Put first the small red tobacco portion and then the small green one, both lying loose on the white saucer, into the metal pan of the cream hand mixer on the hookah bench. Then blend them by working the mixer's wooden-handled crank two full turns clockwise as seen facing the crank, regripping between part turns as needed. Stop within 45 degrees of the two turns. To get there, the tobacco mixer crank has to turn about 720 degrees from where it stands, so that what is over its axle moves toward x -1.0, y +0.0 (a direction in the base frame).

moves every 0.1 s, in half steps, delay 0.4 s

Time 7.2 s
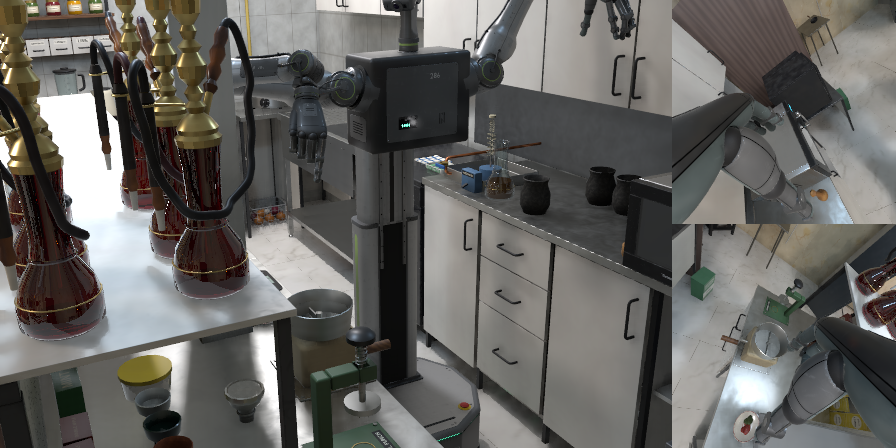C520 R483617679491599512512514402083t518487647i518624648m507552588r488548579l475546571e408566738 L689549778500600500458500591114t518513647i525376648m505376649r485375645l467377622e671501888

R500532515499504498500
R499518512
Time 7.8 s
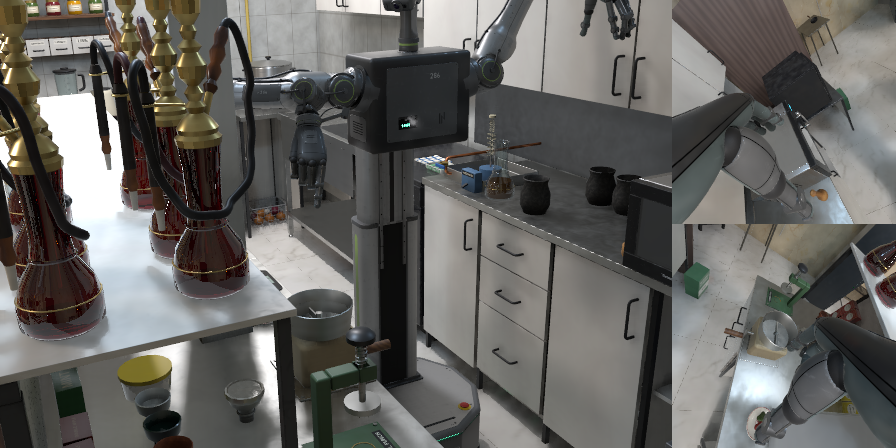C520 R483633684494599512506513401083t518487647i518624648m507552588r488548579l475546571e406578739 L689549778500600500458500591114t518513647i525376648m505376649r485375645l467377622e671501887

hold
hold
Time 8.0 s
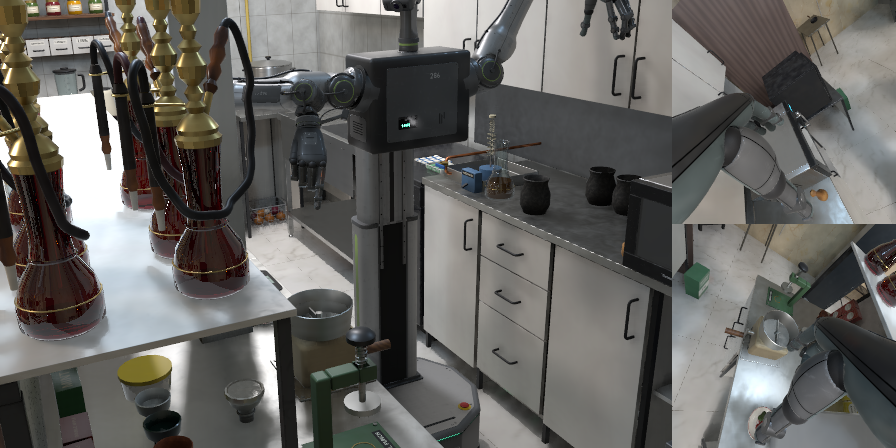C520 R483634684494599512506513401083t518487647i518624648m507552588r488548579l475546571e406578739 L689549778500600500458500591114t518513647i525376648m505376649r485375645l467377622e671501887

hold
hold
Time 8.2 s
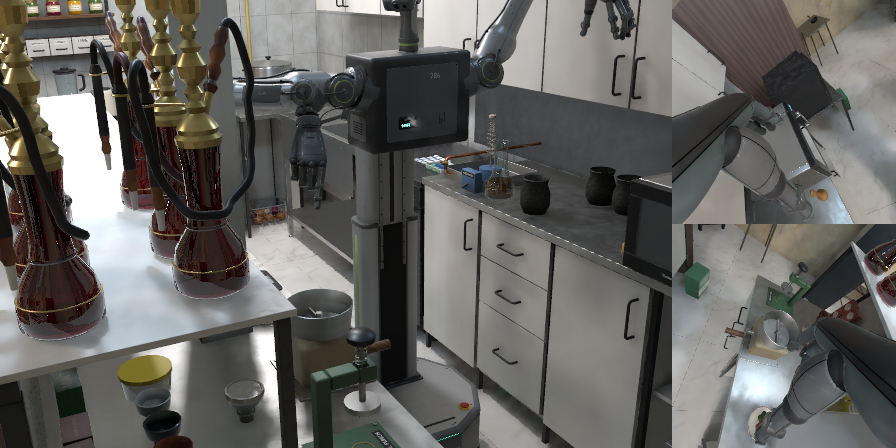C520 R483634684494599512506513401083t518487647i518624648m507552588r488548579l475546571e406578739 L689549778500600500458500591114t518513647i525376648m505376649r485375645l467377622e671501887

R499496507
hold
hold
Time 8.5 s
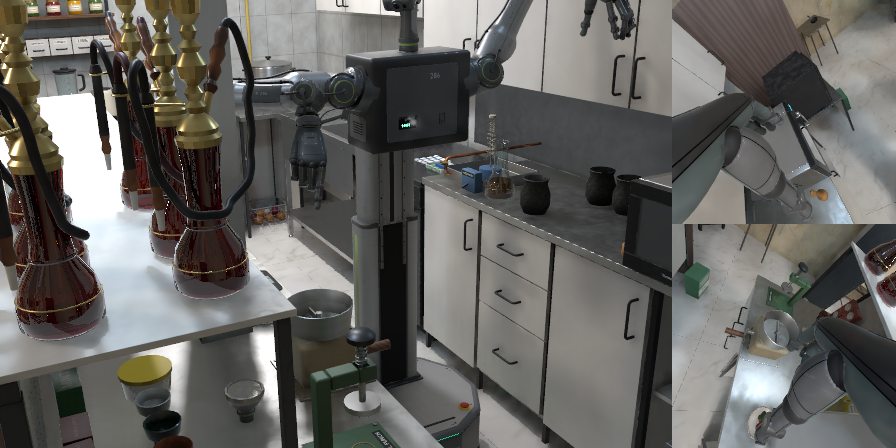C520 R483634684494599512506513401083t518487647i518624648m507552588r488548579l475546571e406578739 L689549778500600500458500591114t518513647i525376648m505376649r485375645l467377622e671501887

R500496504
hold
hold
